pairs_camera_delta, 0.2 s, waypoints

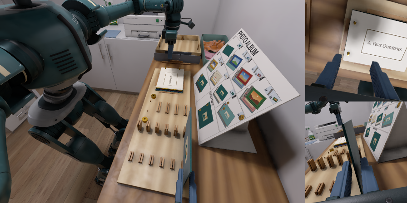R 86 190 354, 19 -70 69, 98 12 -15, 16. L 92 -247 713, 2 71 71, -20 70 -69, 50. Base. Camera 1316, -2 -71 -71

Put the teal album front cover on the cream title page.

R: position x=+0 y=+0 z=+0 rotation rx=+0.0 ry=+0.0 rz=+0.1 | L: position x=+0 y=+0 z=+0 | base forward=+0 left=+0 turn_left=+0.0
